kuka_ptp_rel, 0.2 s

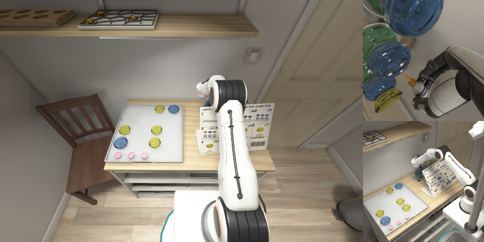R joints -2 56 75 -107 51 0, 843 -207 152, 10 -98 -17, 85 17 -49, 27, tips 22 41 177, 34 89 178, 9 90 178, -15 61 80, -31 59 73. Torso joints 586. Base. Head 0 50. Camera 20 156 828, 64 0 -77, 0 -100 0

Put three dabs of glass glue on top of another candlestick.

PTP_REL {A1 -0.09, A2 -1.49, A3 0.51, A4 1.06, A5 0.02, A6 -1.42}
GRIP(12.3)
SET_thumb({thumb_x -0.5, thumb_y -2.5, thumb_z 0.5})
SET_index({index_x 0.0, index_y 1.1, index_z 0.5})
SET_middle({middle_x 0.1, middle_y 1.1, middle_z 0.5})
